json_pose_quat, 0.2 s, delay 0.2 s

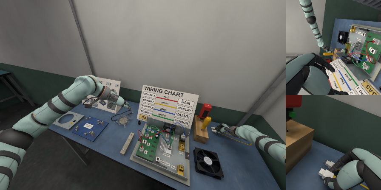R 569 -523 23, 18 38 -91, 90 -43 0, 4, tips 13 27 104, 13 50 105, 5 37 56. L 505 115 306, 53 -19 -83, 35 94 0, 33, tips 13 -8 104, 13 -71 105, 5 -37 62. Base. Camera 123 2 643, 82 3 -57, 3 -100 0
{"right": {"position": [0.569, -0.523, 0.023], "rotation": [0.115, -0.827, -0.519, -0.181], "gripper": 0.004, "thumb": [0.013, 0.027, 0.104], "index": [0.013, 0.050, 0.105], "middle": [0.005, 0.037, 0.056]}, "left": {"position": [0.505, 0.115, 0.306], "rotation": [0.288, 0.169, 0.941, -0.050], "gripper": 0.033, "thumb": [0.013, -0.008, 0.104], "index": [0.013, -0.071, 0.105], "middle": [0.005, -0.037, 0.062]}, "base": [0.000, 0.000, 0.000]}

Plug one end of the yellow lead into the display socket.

{"right": {"position": [0.570, -0.523, 0.090], "rotation": [0.116, -0.827, -0.519, -0.182], "gripper": 0.000, "thumb": [0.015, 0.046, 0.097], "index": [0.016, 0.033, 0.098], "middle": [0.005, 0.037, 0.054]}}
